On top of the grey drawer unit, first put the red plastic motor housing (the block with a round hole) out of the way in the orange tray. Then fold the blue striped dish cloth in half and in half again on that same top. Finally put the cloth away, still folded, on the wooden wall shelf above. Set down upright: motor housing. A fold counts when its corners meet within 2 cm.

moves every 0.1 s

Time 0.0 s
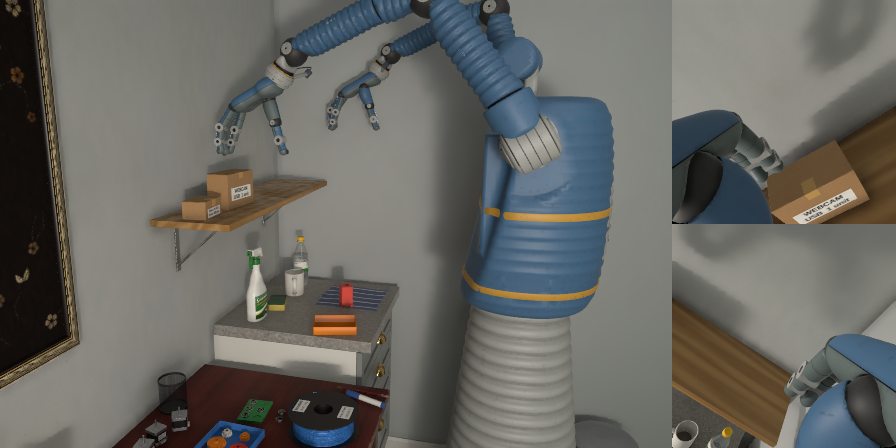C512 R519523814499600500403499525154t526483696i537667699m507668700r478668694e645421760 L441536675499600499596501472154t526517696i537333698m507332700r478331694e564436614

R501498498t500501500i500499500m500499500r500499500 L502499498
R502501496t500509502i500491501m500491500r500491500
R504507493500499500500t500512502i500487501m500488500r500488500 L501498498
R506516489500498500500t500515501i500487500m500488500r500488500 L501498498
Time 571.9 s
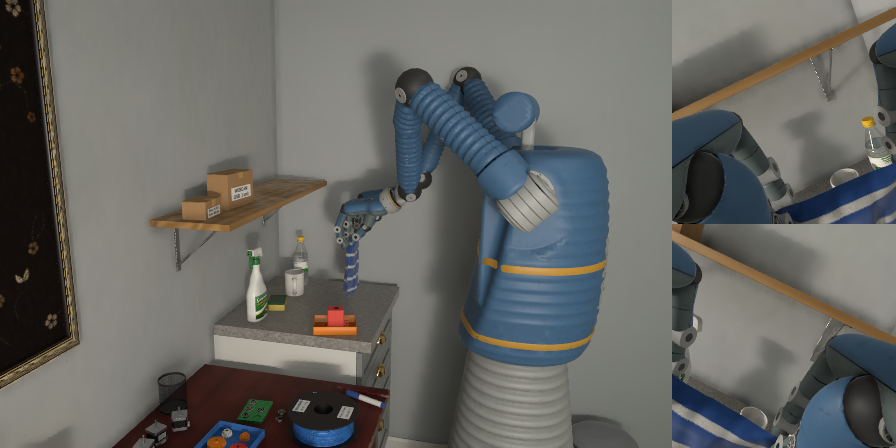C512 R527625785462592494410464523000t527566699i537587701m507581700r478581693e631479794 L516626740470593523590535474000t526435698i538415701m507420700r478419694e559491644

hold
hold
hold
hold
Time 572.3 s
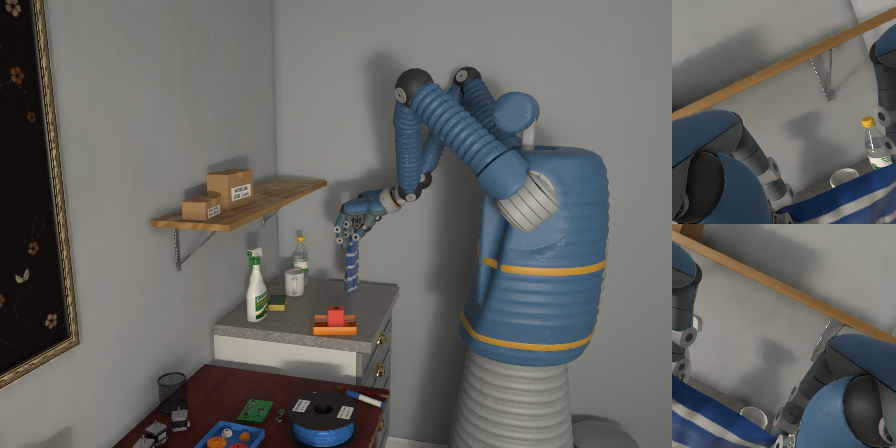C512 R527625785462592494410464523000t527566699i537587701m507581700r478581693e631479794 L516626740470593523590535474000t526435698i538415701m507420700r478419694e559491644

hold
hold
hold
hold
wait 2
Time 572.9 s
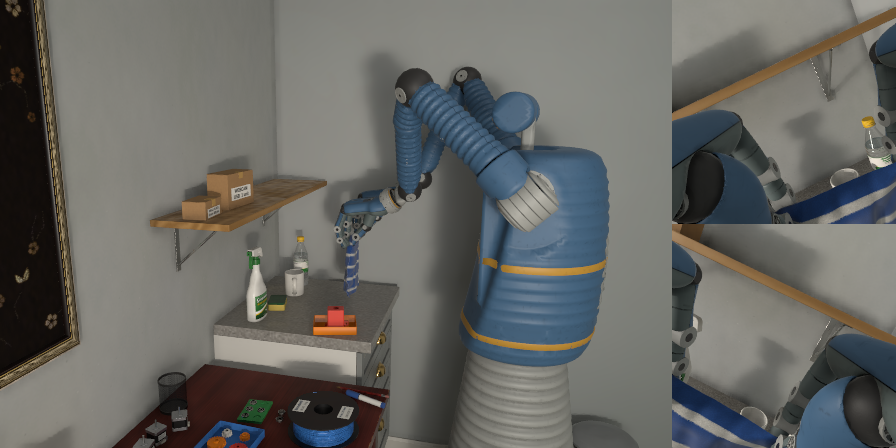C512 R527625785462592494410464523000t527566699i537587701m507581700r478581693e631479794 L516626740470593523590535474000t526435698i538415701m507420700r478419694e559491644

hold
hold
hold
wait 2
Re493502498
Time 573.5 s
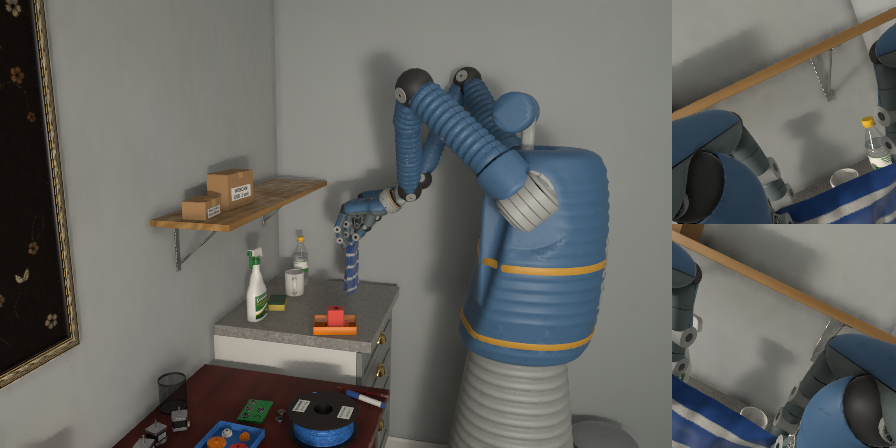C512 R527625785462592494410464523000t527566699i537587701m507581700r478581693e631479794 L516626740470593523590535474000t526435698i538415701m507420700r478419694e559491644

Re485498489
Re477494480
Re473493475
Re471493473
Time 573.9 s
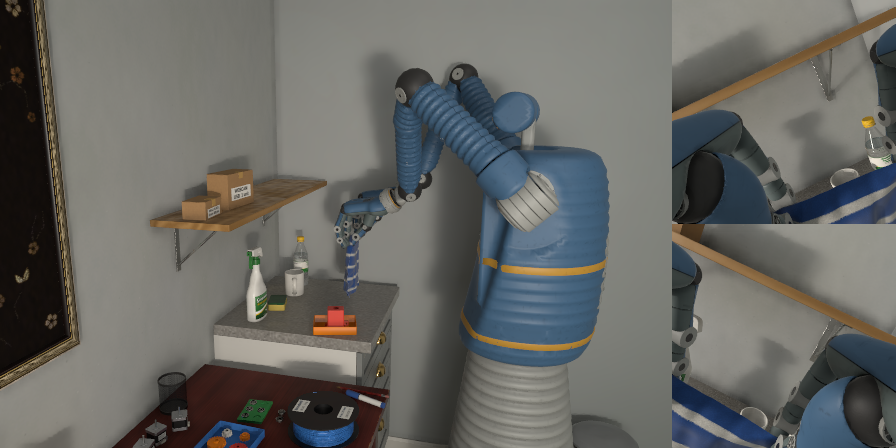C512 R527625785462592494410464523000t527566699i537587701m507581700r478581693e626477788 L516626740470593523590535474000t526435698i538415701m507420700r478419694e559491644

Re470495471
Re469496469
Re468497468
Re472499472
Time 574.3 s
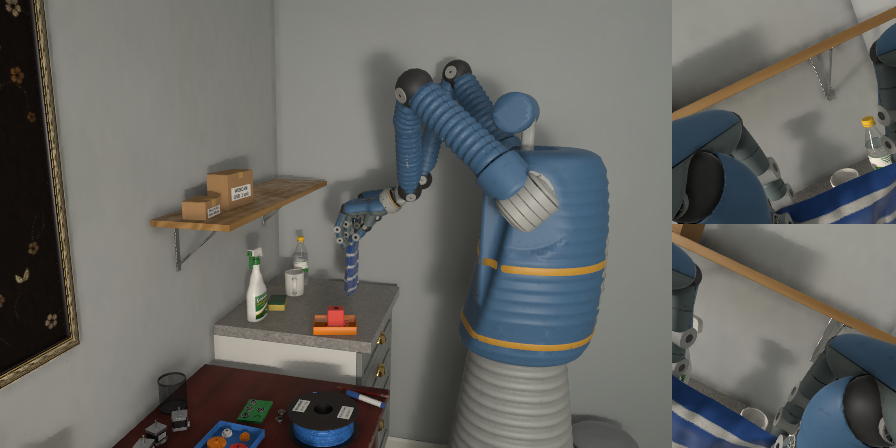C512 R527625785461592494410464523000t527566699i537587701m507581700r478581693e617474777 L516626740470593523590535474000t526435698i538415701m507420700r478419694e559491644

hold
hold
hold
hold
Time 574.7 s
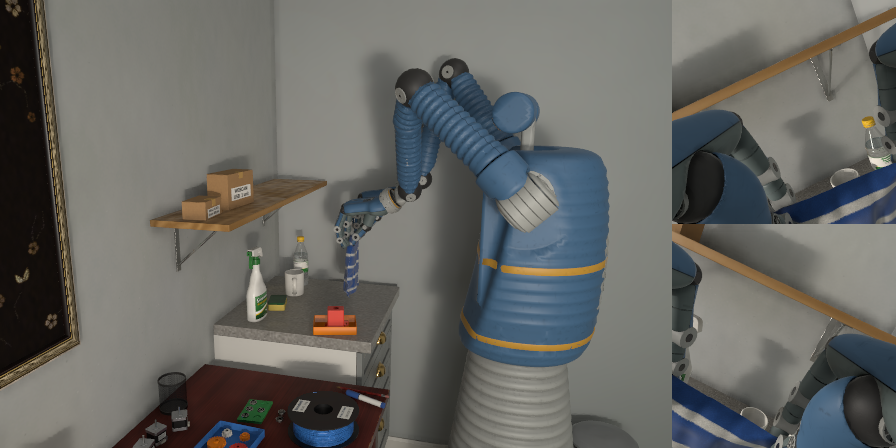C512 R527625785462592494410464523000t527566699i537587701m507581700r478581693e614474772 L516626740470593523590535474000t526435698i538415701m507420700r478419694e560491644

hold
hold
hold
hold
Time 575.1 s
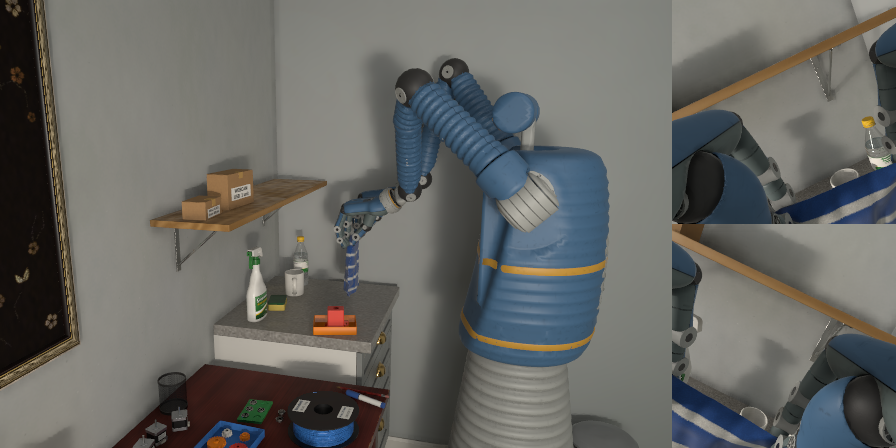C512 R527625785462592494410464523000t527566699i537587701m507581700r478581693e613474772 L516626740470593523590535474000t526435698i538415701m507420700r478419694e560491644

hold
hold
hold
hold
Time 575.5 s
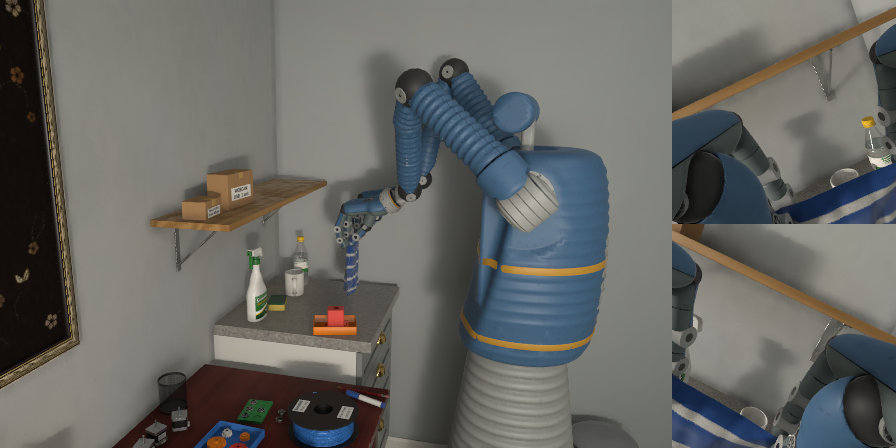C512 R527625785462592494410464523000t527566699i537587701m507581700r478581693e613474772 L516626740470593523590535474000t526435698i538415701m507420700r478419694e560491644

hold
hold
R501499499 L502500498e493507501
R502500499 L503501498e488510499
R504502498 L504503497e484514498
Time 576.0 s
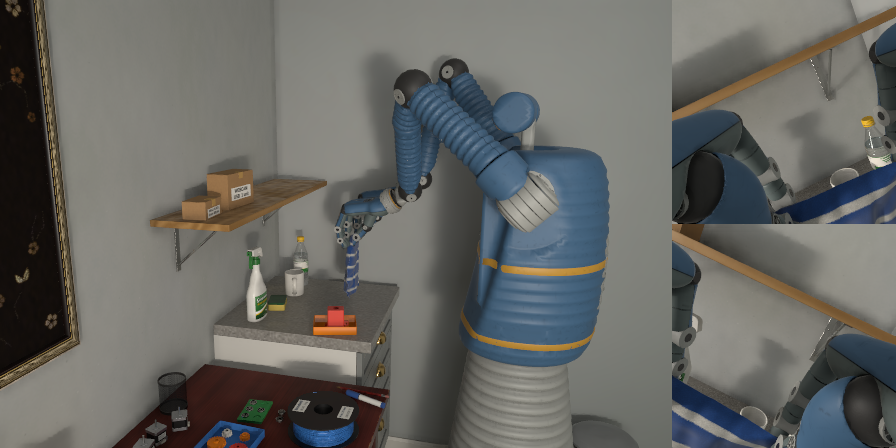C512 R527626785462592494410464523000t527566699i537587701m507581700r478581693e613474772 L516626740470593523590535474000t526435698i538415701m507420700r478419694e558492644

R505503498 L505505497500500501500e483515499
R507505497500501500500 L506507496e483517499
R507505498 L507507496e483517500
R508506497 L507508496e483518500
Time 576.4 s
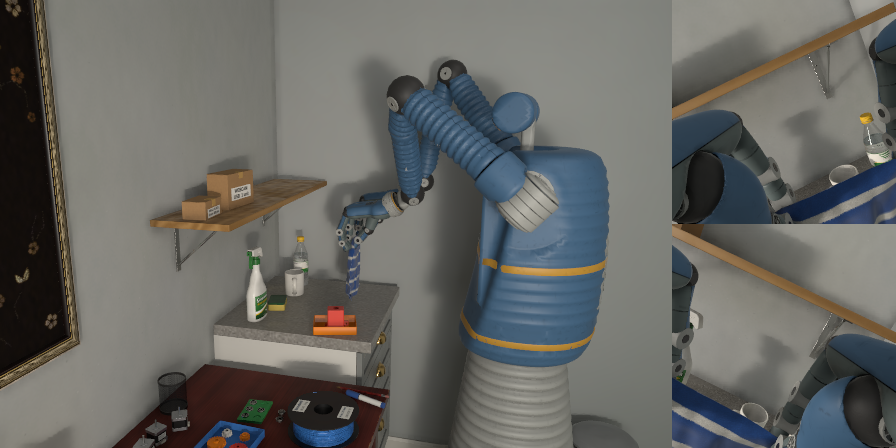C512 R529628785462592495410464524000t527566699i537587701m507581700r478581693e612475773 L518629739469592523590536474000t526435698i538415701m507420700r478419694e553496643

R508506497501500499500 L507507496499500500500e484518500
R508506497 L507508497e484519500
R508505498 L508509497e485519500
R508505498 L508509496e485520501
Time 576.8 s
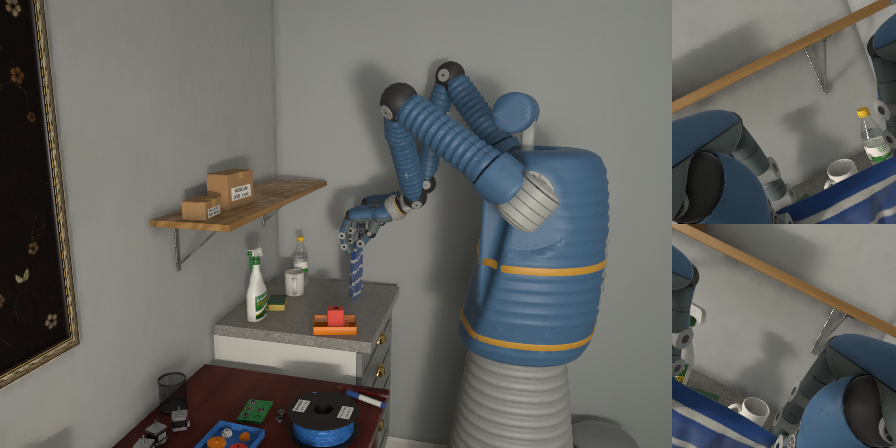C512 R531630784462593496410464524000t527566699i537587701m507581700r478581693e610476773 L520632739469593522590536474000t526435698i538415701m507420700r478419694e549501642

R508505498 L508509495e485519501
R508506497501501500500 L508509495500500500500e489517503
R508506497 L507508496e493514505
R508506497 L506508497e493514504
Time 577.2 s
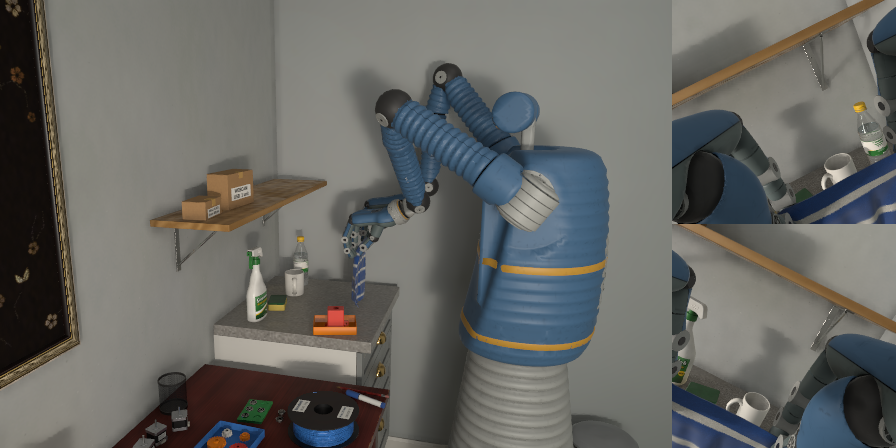C512 R534633784462593497410464524000t527566699i537587701m507581700r478581693e608478774 L522636738469592522589536474000t526435698i538415701m507420700r478419694e545505643

R506504498 L506506497500499500500e491516502
R505503498500500499500 L505505497e488518499
R504503499 L504503497e487517497
Le490512497
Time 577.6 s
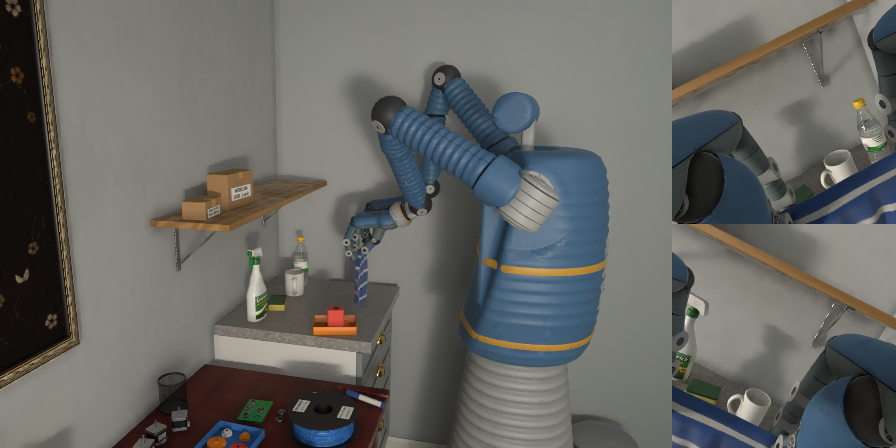C512 R535634784463593497410465524000t527566699i537587701m507581700r478581693e607479775 L524638737469593521590536475000t526435698i538415701m507420700r478419694e543510643

hold
hold
hold
hold
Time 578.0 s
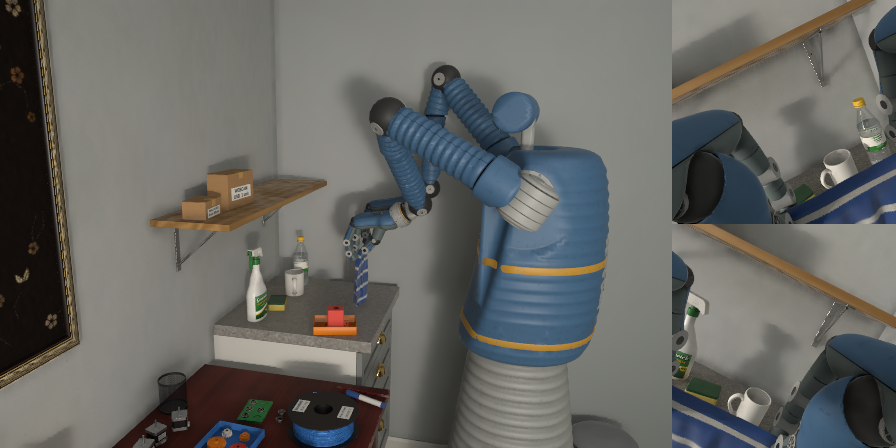C512 R535635784463593497410465524000t527566699i537587701m507581700r478581693e607479775 L524638737469593522590536475000t526435698i538415701m507420700r478419694e541511642

hold
R501498498
hold
hold
hold
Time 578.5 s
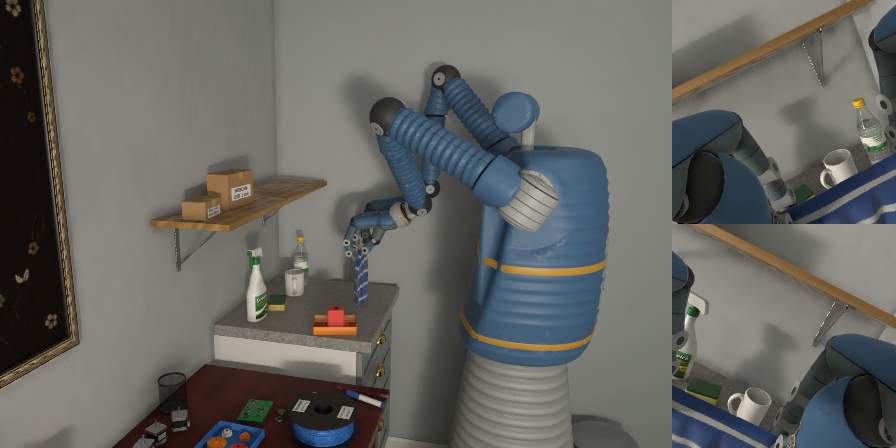C512 R535635784463593497410465524000t527566699i537587701m507581700r478581693e607479775 L524638737469593522590536475000t526435698i538415701m507420700r478419694e541511642

hold
hold
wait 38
R499499499 L499499499
R496500499 L496500500499500500500
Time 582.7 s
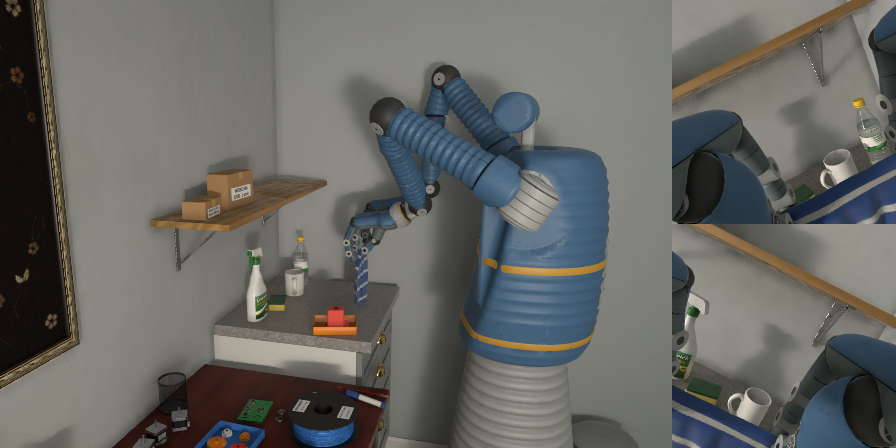C512 R535635784463593497410465524000t527566699i537587701m507581700r478581693e607479775 L523638737469593522590536475000t526435698i538415701m507420700r478419694e541511642

R492502500 L492501501
R489504500 L489503502
R487506502 L488505503
R486507503 L487507504500501500500
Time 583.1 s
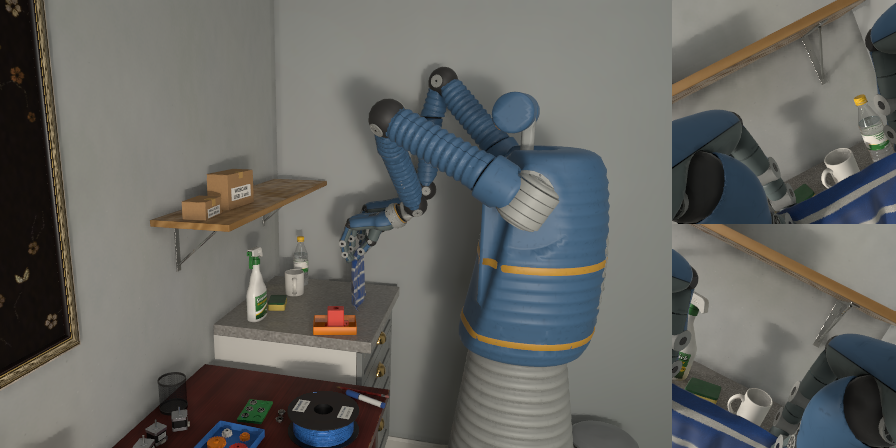C512 R531637785463593497409465524000t527566699i537587701m507581700r478581693e604481775 L519640739469593520590536474000t526435698i538415701m507420700r478419694e541512642

R486510503 L487509503
R486511503 L487511502
R486512502 L486511502
R487512503501500501500 L487512503
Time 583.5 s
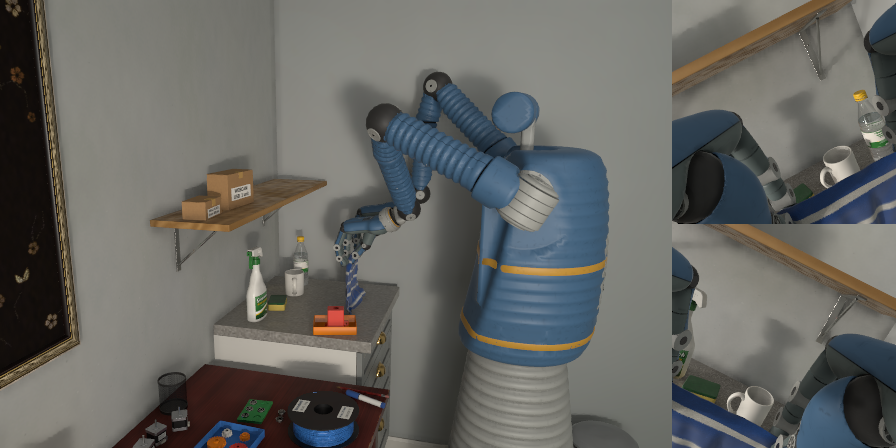C512 R526641786463593496409465524000t527566699i537587701m507581700r478581693e600485777 L514644740469593520590535473000t526435698i538415701m507420700r478419694e539515642

R487511503 L487511503
R487510503 L488512502
R486510502 L488511502
R486511502 L488512502e492519502
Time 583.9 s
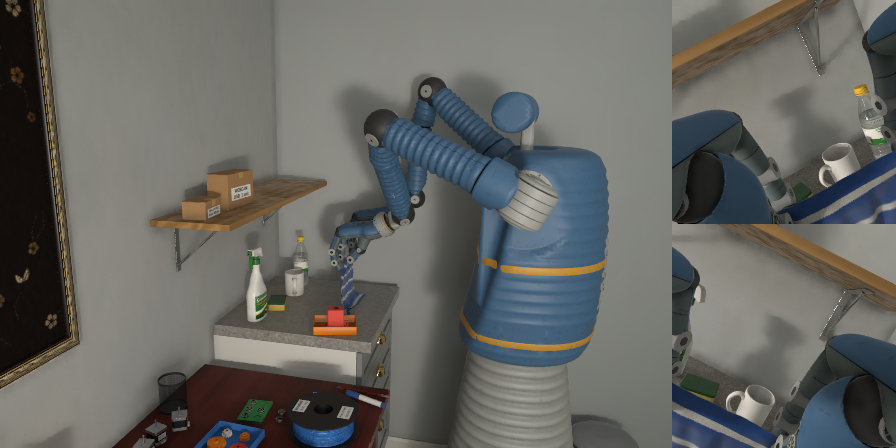C512 R521646788463593497410465524000t527566699i537587701m507581700r478581693e595490778 L510649742469593520590535473000t526435698i538415701m507420700r478419694e538519643

R486511502 L487512501
R486512502 L486513501
R486511502 L485513502
R487512502 L486512503
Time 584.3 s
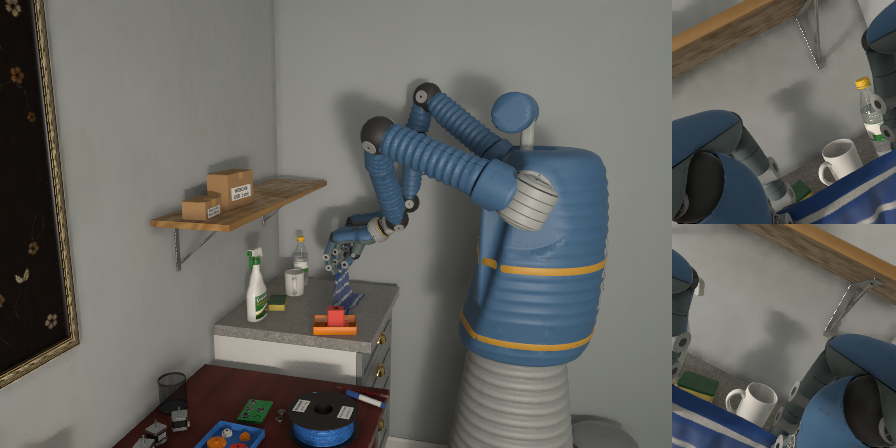C512 R516651789463593497409465524000t527566699i537587701m507581700r478581693e591495779 L505654743470593520590535473000t526435698i538415701m507420700r478419694e535524644

R487511503 L486511503
R488512503 L487511502
R487512502 L487511502
R488512502 L487511502e489525497
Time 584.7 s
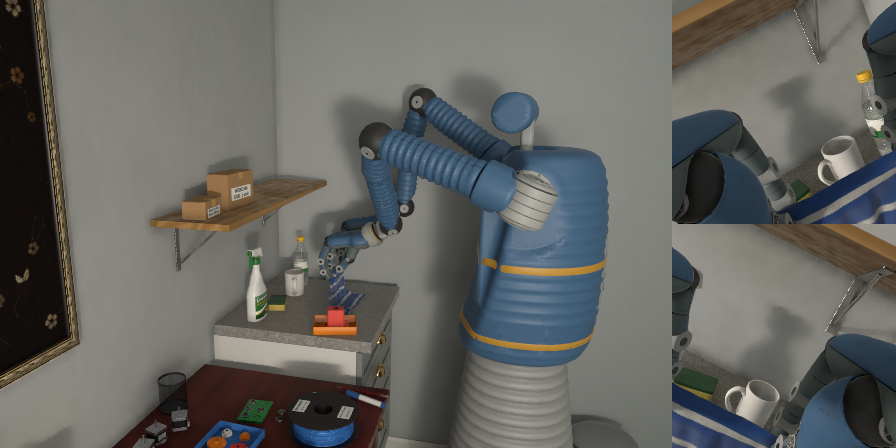C512 R511655790463593497409465524000t527566699i537587701m507581700r478581693e587499780 L500658744470593520590535473000t526435698i538415701m507420700r478419694e534528645

R488511502 L487512502e484532492
R487511503 L486512501e485532492
R487511503e486520501 L486512502e490526496
R486511503 L486511502
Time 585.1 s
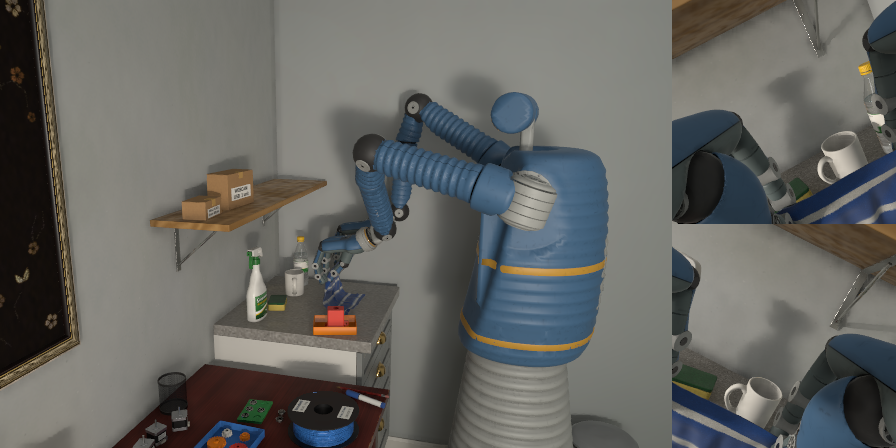C512 R506660791463593497409465524000t527566699i537587701m507581700r478581693e584504780 L495663745470593520590535473000t526435698i538415701m507420700r478419694e530536642

R487511503 L487510502
R486510503 L487510502
R487511503 L487511502
R486510503 L487511502
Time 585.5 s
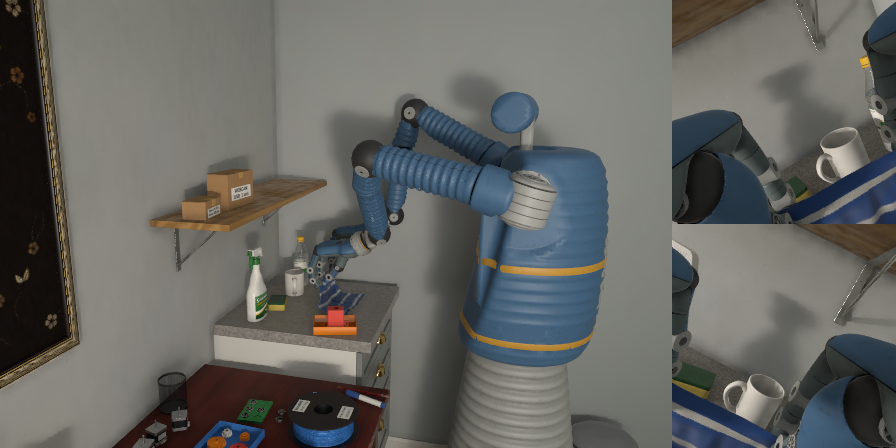C512 R501664793463593497409465524000t527566699i537587701m507581700r478581693e580509780 L490667747470593520590535473000t526435698i538415701m507420700r478419694e529540643

R488510503 L487510502
R490509502 L489509502
R492506502 L491506501
R495504500 L495504501
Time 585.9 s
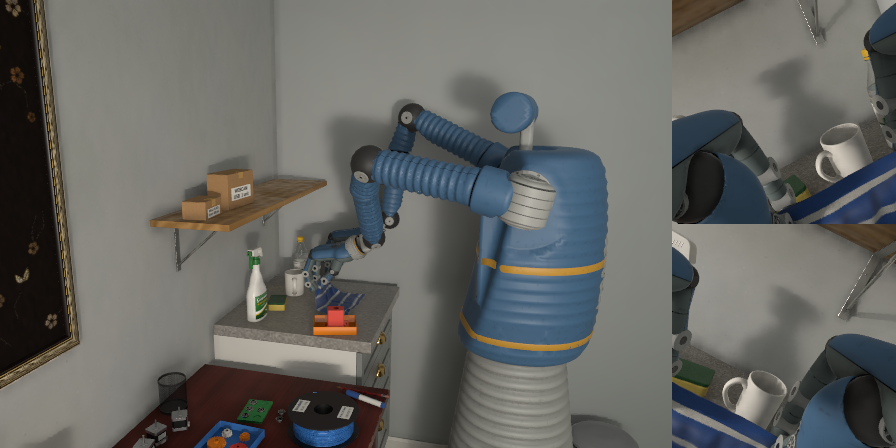C512 R497668794463593497409465524000t527566699i537587701m507581700r478581693e578513781 L486671748470593520590535473000t526435698i538415701m507420700r478419694e529544643

R497501500
L500500499
hold
hold
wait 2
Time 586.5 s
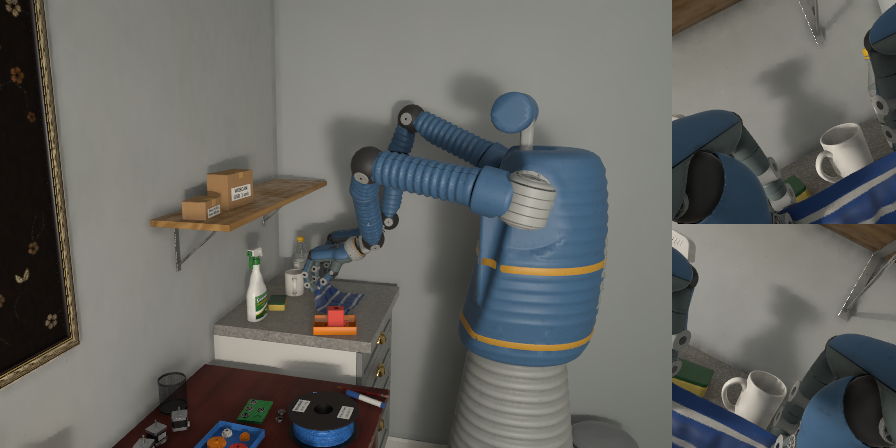C512 R496669794463593497410464524000t527566699i537587701m507581700r478581693e577515781 L485671748469593520590536473000t526435698i538415701m507420700r478419694e529545644

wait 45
R503497498 L503498498
R505497497500500501500 L504498497
R508498495 L507499496501499501500
R510499494500500502500 L509499495501499502500
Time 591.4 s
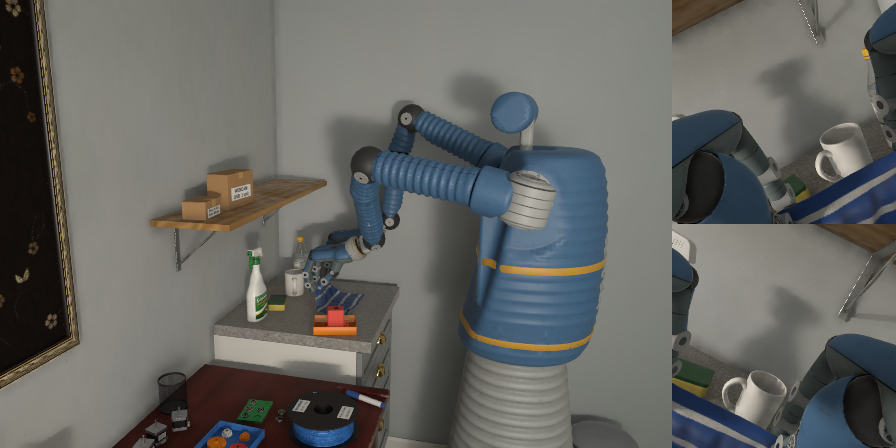C512 R498668794462592497410464524000t527566699i537587701m507581700r478581693e578514781 L486671748469593521590536474000t526435698i538415701m507420700r478419694e529545644

R512499494501500502500 L512500495
R514499494501500502500 L513500495501500502500
R515499494500500502500 L514501495501500502500
R516500494500500502500 L514501495501500503500
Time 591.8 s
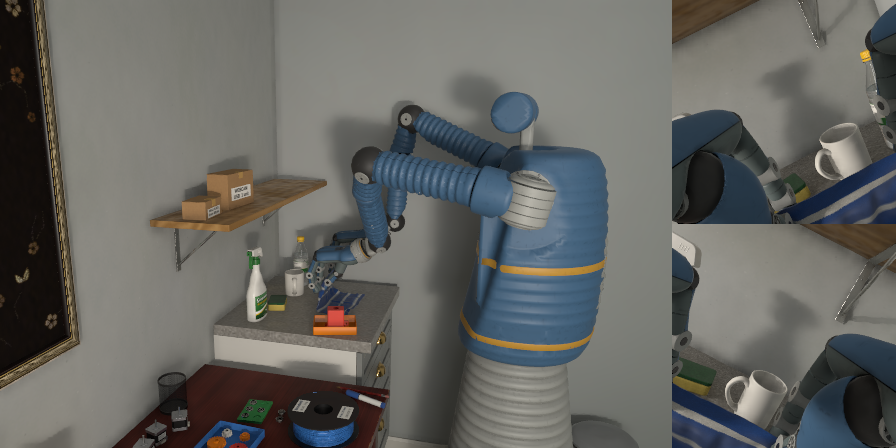C512 R502668792460592498411461524000t527566699i537587701m507581700r478581693e578515781 L490672747466592522589539475000t526435698i538415701m507420700r478419694e529545644

R516501494500500503500 L515502494e499513502
R516503494501500503500 L515502495500500503500e497517499
R516505494 L514502495e495520497
R515505494501500502500 L514503494501500503500e496520498
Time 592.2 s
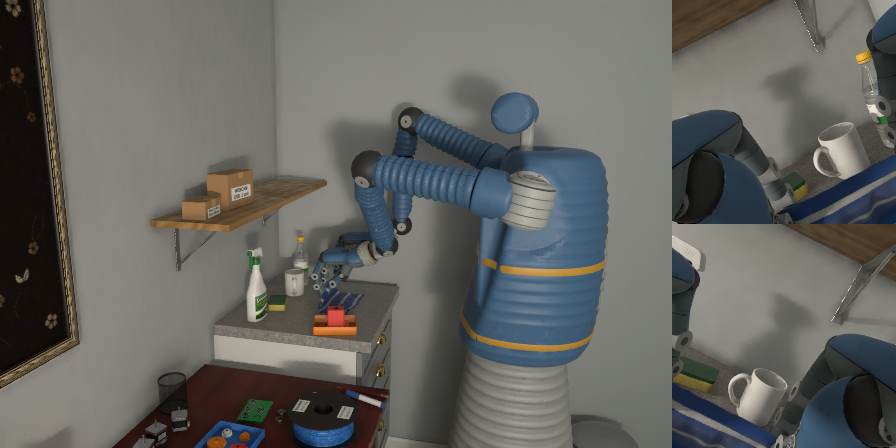C512 R507670791457590499412458524000t527566699i537587701m507581700r478581693e578518783 L495673745463590522587542475000t526435698i538415701m507420700r478419694e529549644

R515504494500499503500 L514504494e498518501
R515505494500499503500 L514505495501500503500e500515503
R515506494500500503500 L513505496501500503500
R514506494500500502500 L513506496
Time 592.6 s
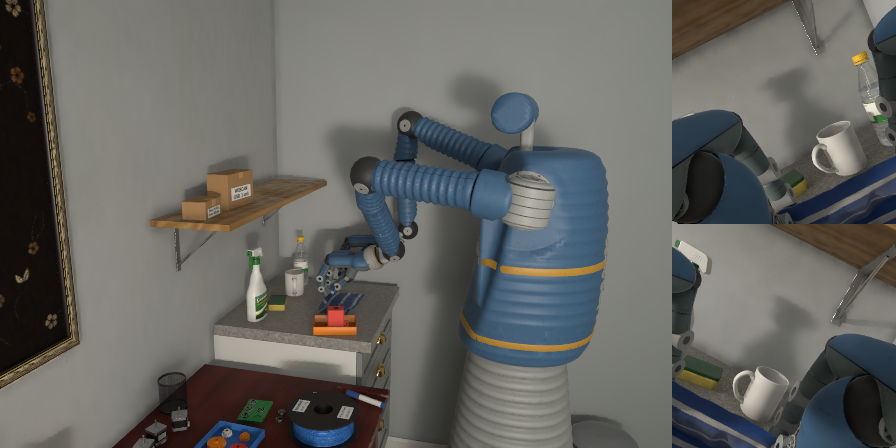C512 R511672789454589499414455523000t527566699i537587701m507581700r478581693e577521786 L499675744460589523586545476000t526435698i538415701m507420700r478419694e528553645

R514507494501500502500 L512507495501500502500e501516504
R514508495501500502500 L511507495501500502500e499520501
R513508495501500502500 L510507495501500503500e497525498
R511507496500500503500 L509507495e497523497
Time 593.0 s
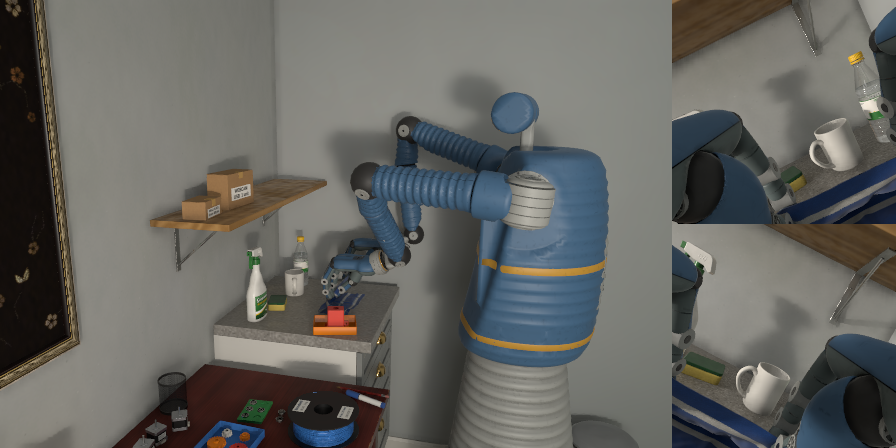C512 R516674788451587501415452523000t527566699i537587701m507581700r478581693e576526787 L502677743458587524585548476000t526435698i538415701m507420700r478419694e528558645

R509506496 L507505496500500502500e498519498
R507504497 L506505497
R504501497
hold
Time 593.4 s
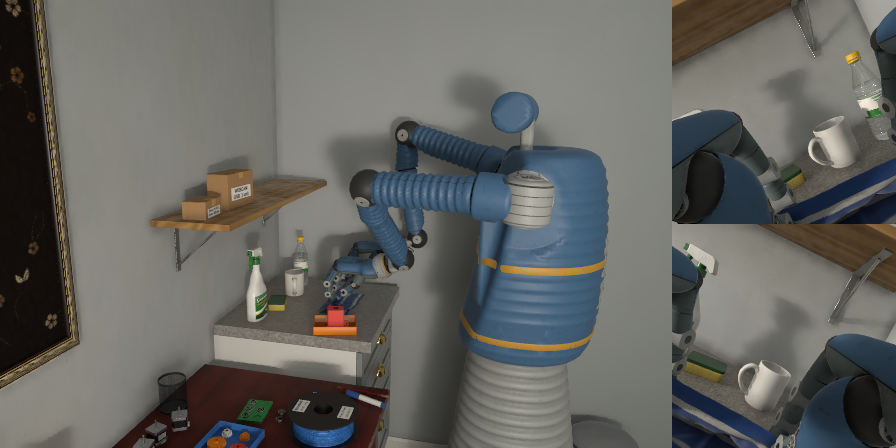C512 R518676787450586500416451523000t527566699i537587701m507581700r478581693e576530789 L504679742456587524584549476000t526435698i538415701m507420700r478419694e528562645

hold
hold
hold
R501498499
hold
hold
R501498499
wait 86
R502499498501500501500 L501499498501500501500
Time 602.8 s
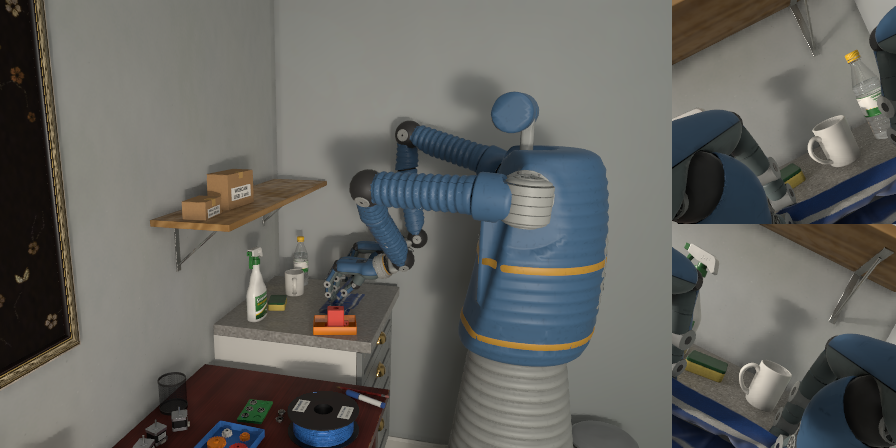C512 R518677787450586500416451523000t527566699i537587701m507581700r478581693e576530789 L504680742456587524584549476000t526435698i538415701m507420700r478419694e528562645

R503500498501500502500 L502500498501500502500
R504502498501500503500 L503501498501500503500e502512503
R505504499501500504500 L504502499501500504500e501518501
R507507499501500505500 L505504499501499505500e501524500
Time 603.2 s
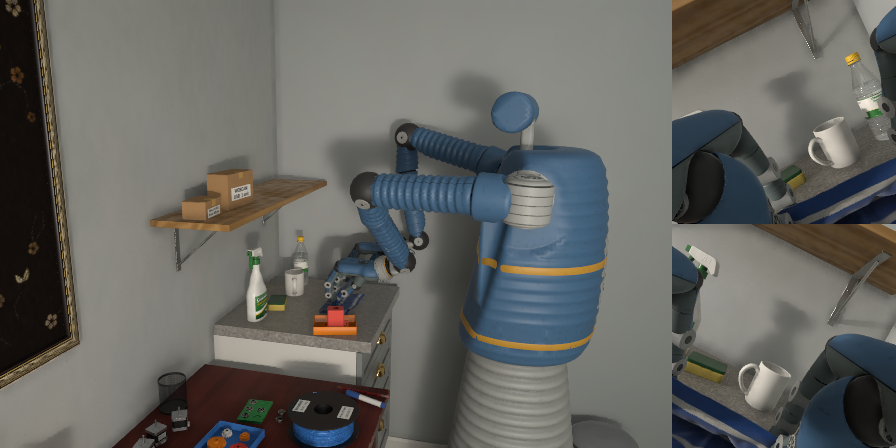C512 R519677787448585501417449522000t527566699i537587701m507581700r478581693e575533790 L504680742454585525583551476000t526435698i538415701m507420700r478419694e528564645

R508508498502499505500 L506506498502499505500e501526500
R509508497502499506500 L507507498502500506500e503525502
R509508497502500506500 L507507497502500506500
R509507497501500506500 L507506498502500506500e506522506
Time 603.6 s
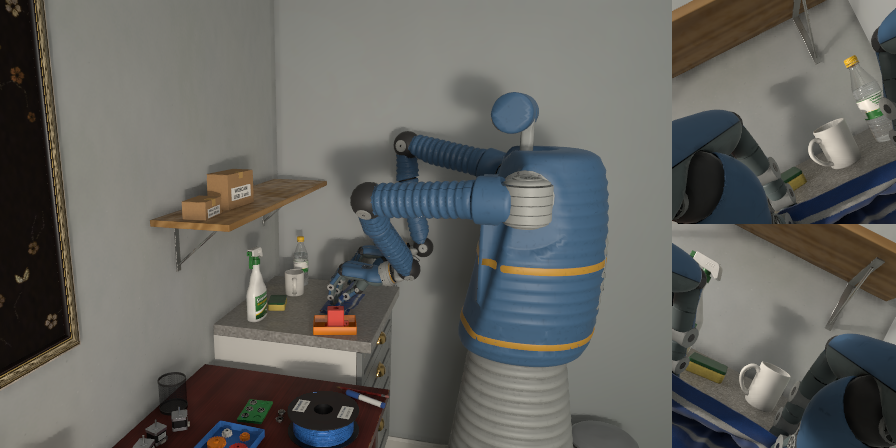C512 R521680787442582503420443520000t527566699i537587701m507581700r478581693e575541792 L506682742449582526579557478000t526435698i538415701m507420700r478419694e529572645

R508508497501500506500 L508507498502500506500e505524503
R509509497501500506500 L508508497502500506500e504528501
R509509496502500506500 L508508497502500506500e504528499
R509508497502500505500 L508507497502500505500e506524502
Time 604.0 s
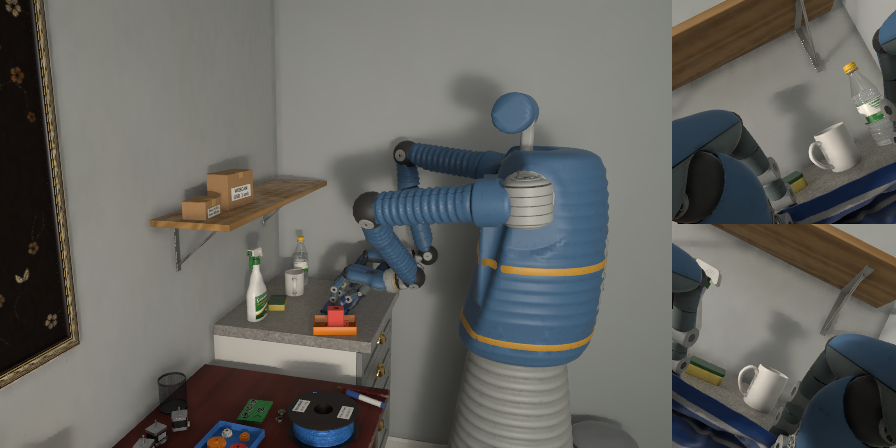C512 R524683786437577504425437520000t527566699i537587701m507581700r478581693e575551795 L508685742443577528575563479000t526435698i538415701m507420700r478419694e530580646

R508506497501500505500 L508506497501500505500e506520503
R507505498501500504500 L506504497501500504500e505517502
R506504498 L505504498e503517499
R503501499 L503502498501500502500e501512497
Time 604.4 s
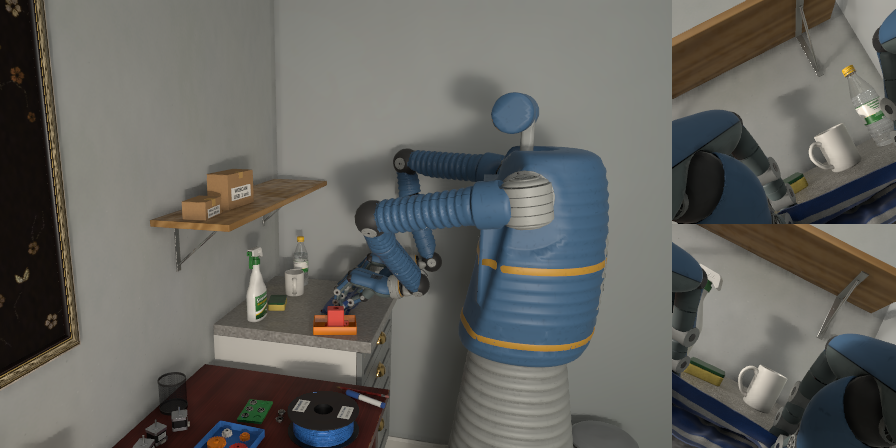C512 R526686786433574505428433519000t527566699i537587701m507581700r478581693e575558796 L510687741439574529572567480000t526435698i538415701m507420700r478419694e531586646

R501499499 L501500499
hold
hold
hold
hold
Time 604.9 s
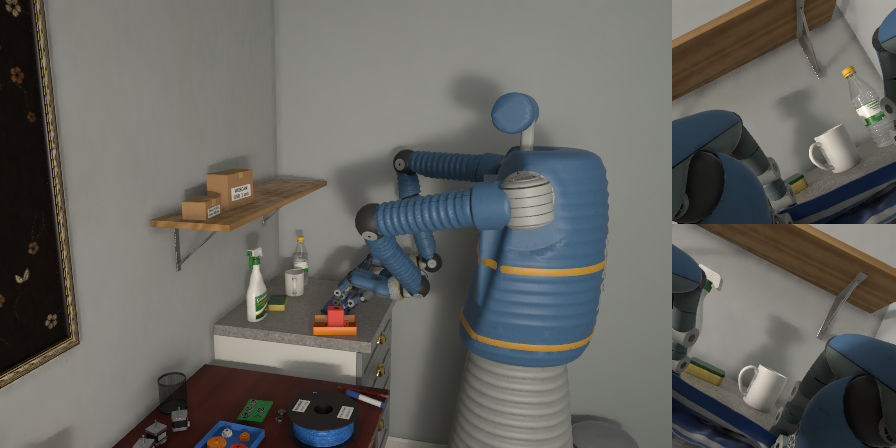C512 R526686786433574505428433519000t527566699i537587701m507581700r478581693e575558796 L510688741439573529571567480000t526435698i538415701m507420700r478419694e532587646

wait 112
R501497498 L503497498
R501496498t502520492i500487494m500498497r500505501 L505496497t502481493i498512495m501501498r500496500
R501495498t500500497i500505499m500510499r500510500 L506495497t501500498i498497498m500489500r500490500
R502494499t499484499i500506497m500518501r500518501 L505494497t500515500i499486499m500487500r500482501
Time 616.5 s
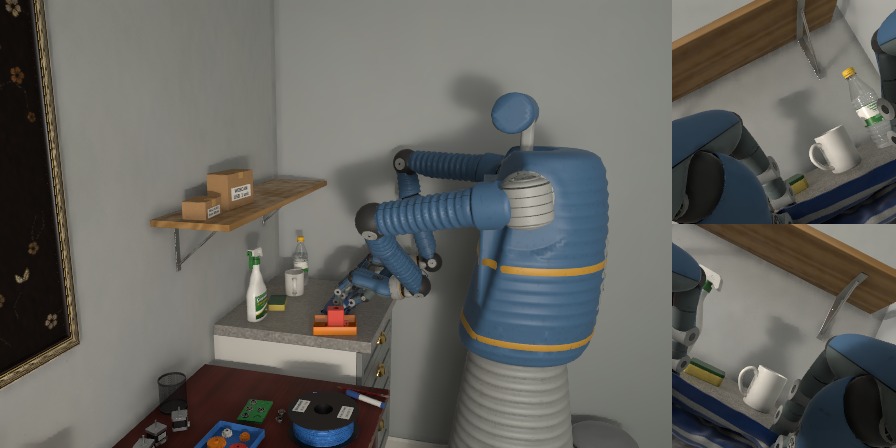C512 R526685786433574505428433518000t527567698i538588701m507584698r478585694e575558796 L511687741439573529571567480000t526434698i537413701m507417699r478415694e532587646

R502494499t499480500i499513499m500519501r500511499 L504494498t501519500i499484500m500486499r501489499
R503494499t500482501i500513500m500511501r500511500 L503495498i500487500m500487500r500489500
R504495498t500493501i500508501 L504496498t500506500i500496500
R506496497t500499500 L505497497t500501500m500496501
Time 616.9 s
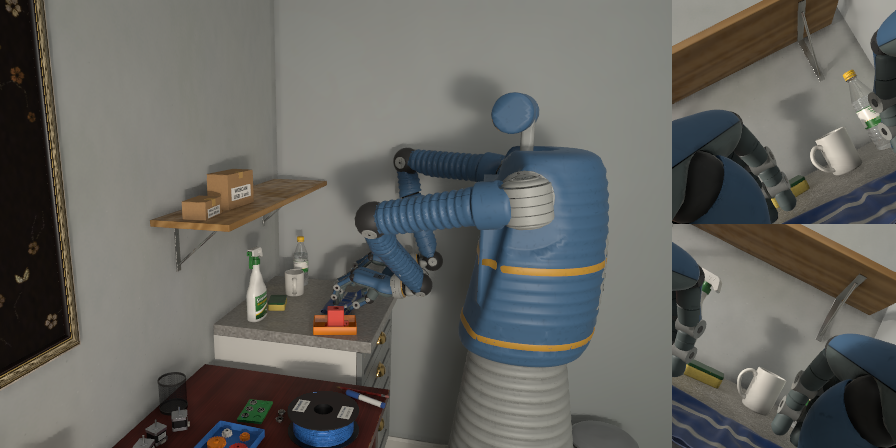C512 R526684786433574505428433519029t526547698i537602700m507602700r478601694e575557796 L512686741439573529571567480028t527452698i537398700m507399699r478399694e531586646

R508497497t500501500 L508497496
R510497496 L509497495
R512497496 L512496495
R513496495 L513496495
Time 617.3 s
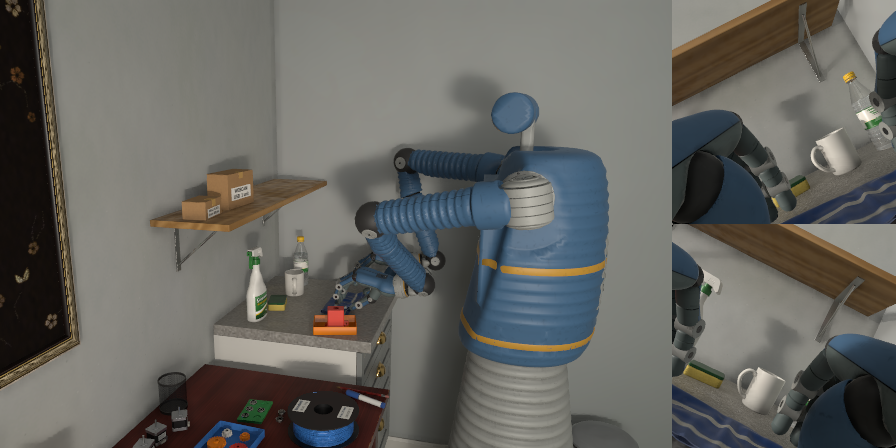C512 R529684785433574505428433518028t526548698i537602700m507602700r478602694e575557796 L515685740439573529571567480028t527452698i537398700m507399699r478398694e532586646

R515495495 L516495495
R516494494 L517495495
R517493494 L518493495
R517492493 L518491495
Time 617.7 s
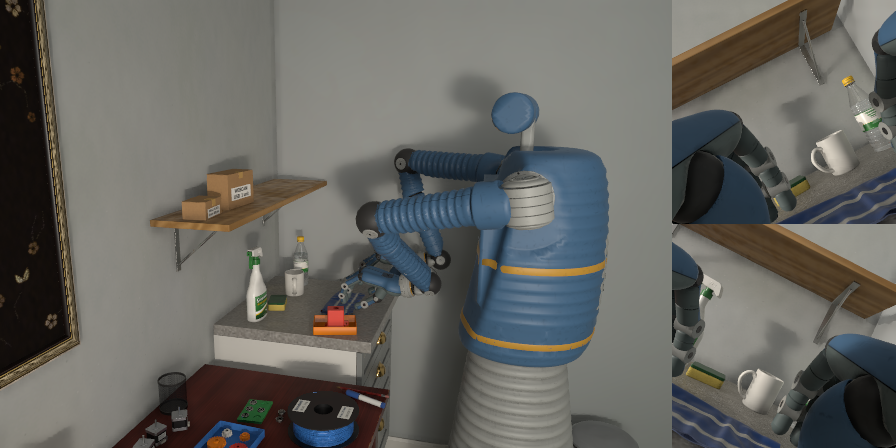C512 R535682783433574506428433519028t526548698i537602700m507602700r478602694e576558797 L520684738439573529571567480028t527452698i537398700m507399699r478398694e532586648

R516491494 L516489495
R515489495e508496509 L515489495
R510489497499499499500e513490514 L510489496499500498500
R505489499499499498500e515483515 L505490497499500497500e495494494
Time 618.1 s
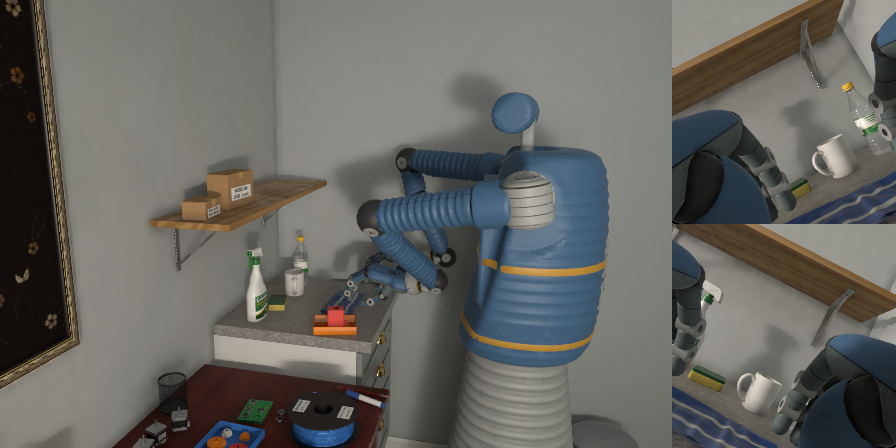C512 R539679782433574506428433519028t526548698i537602700m507602700r478602694e578556799 L525681737439574529571567480028t527452698i537399700m507399699r478398694e533585649

R500488500498499495500e511474508 L500488497499500494500
R499486501497499493500 L497487496499500492500
R498482501496500491500 L497482496498501490500
R499479502496500490500 L497479496498501489500
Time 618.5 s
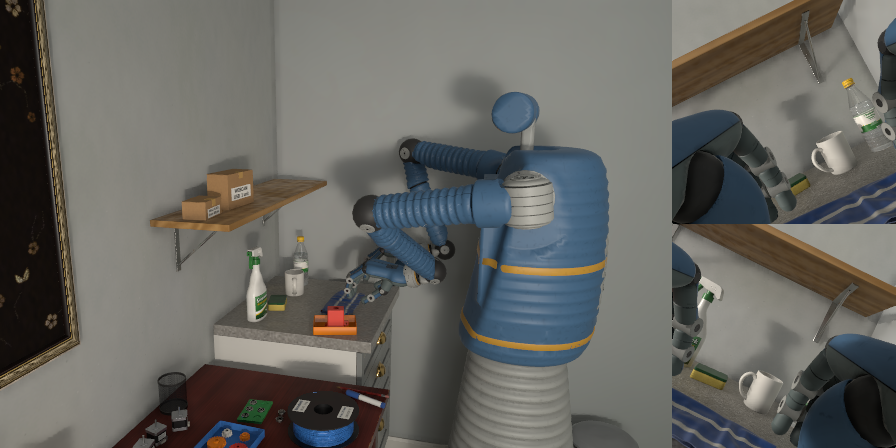C512 R539676783438579502423439520028t526548698i537602700m507602700r478602694e581546801 L525677736445579528577561479028t527452698i537399700m507399699r478398694e529580644

R500478503496500489500 L499478495498501489500
R500478504496499489500 L499478494498501489500
R500480503497499489500 L498480494498501489500
R499481502498500491500 L499482495498501490500
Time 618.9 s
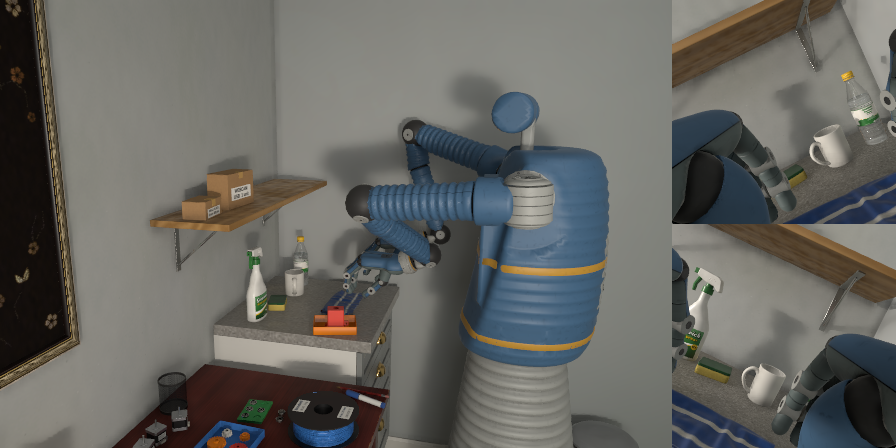C512 R540670784449586498416451522028t526548698i537602700m507602700r478602694e583527797 L525671735457586526584549476028t527452698i537399700m507399699r478398694e524571637

R500485500498500493500 L498485496499501492500
R500488500499501495500 L500488497500500495500
R500493500499500497500 L500492498500500497500
R500495500 L502496498500500499500
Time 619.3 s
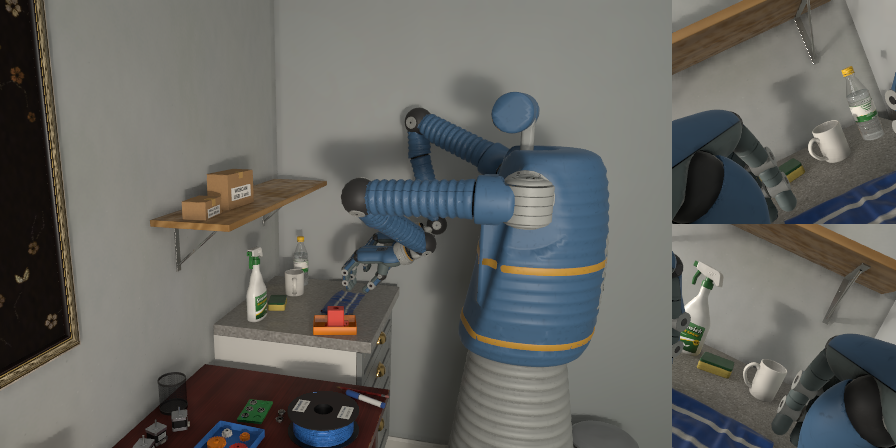C512 R540666784455589496413457523028t526548698i537602700m507602700r478602694e585517793 L525667734464590525587542475028t527452698i537399700m507399699r478398694e521566632

hold
hold
L500498499
hold
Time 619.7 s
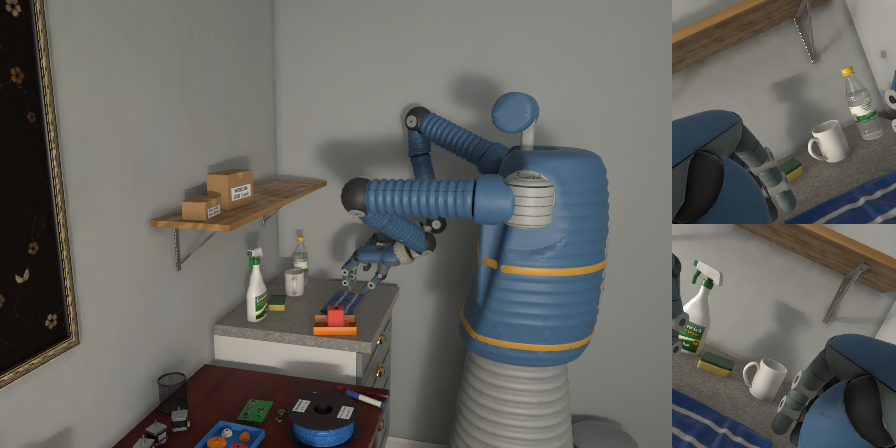C512 R540666784456590495412458523028t526548698i537602700m507602700r478602694e585517793 L525667734464590525587542475028t527452698i537399700m507399699r478398694e521566632

hold
L500498499
L500499499
hold
L500499499
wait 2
